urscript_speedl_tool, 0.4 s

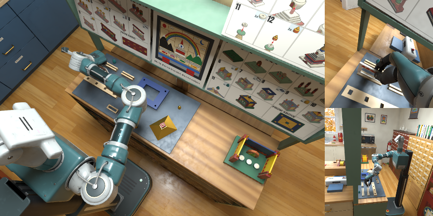R -395 915 653, -18 98 11, 53 0 85, 1, tips 15 37 124, 24 54 125, 6 53 125, -9 41 58, -21 40 53. Base. Camera 1027, -4 92 39, 100 5 0

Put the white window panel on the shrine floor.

speedl(in_tool([-0.075, -0.006, -0.070, 0.00, 0.00, 0.00]), a=5)
rq_move(255)
set_thumb([0.000, 0.000, 0.000])
set_index([0.000, 0.000, 0.000])
set_middle([0.000, 0.000, 0.000])
set_ring([-0.002, 0.002, -0.003])
set_little([-0.001, 0.003, -0.004])
set_base([0.000, 0.000, 0.000])
